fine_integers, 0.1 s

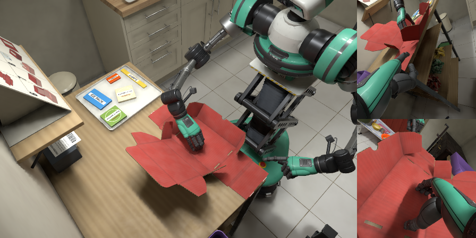R 534 -42 836, -1 2 -100, -2 100 2, 84, tips 15 -3 124, 21 95 126, 4 96 125, -12 96 122, -27 94 107. L 355 307 812, 14 -17 -98, -58 79 -21, 0, tips 30 -83 87, 27 -144 97, 5 -40 64, -10 -38 59, -17 -29 67. Base. Camera 959 391 1785, -38 -47 -80, -75 66 -3
53388,-4203,83643,311,-31344,-262,8360,1476,-321,12399,2106,9503,12558,380,9577,12492,-1245,9620,12168,-2708,9373,10744,35497,30681,81183,-9533,28953,-3092,0,3044,-8303,8706,2701,-14367,9651,536,-4037,6358,-991,-3793,5856,-1750,-2914,6679,0,0,0

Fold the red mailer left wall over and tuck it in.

53344,-4322,82926,324,-31256,-244,8083,1498,-102,12412,2103,9512,12557,409,9465,12515,-1235,9585,12177,-2770,9661,10643,35431,30807,80951,-9657,28905,-3087,0,3085,-8325,8688,2720,-14367,9638,536,-4045,6359,-1025,-3742,5941,-1750,-3015,6379,2,3,3
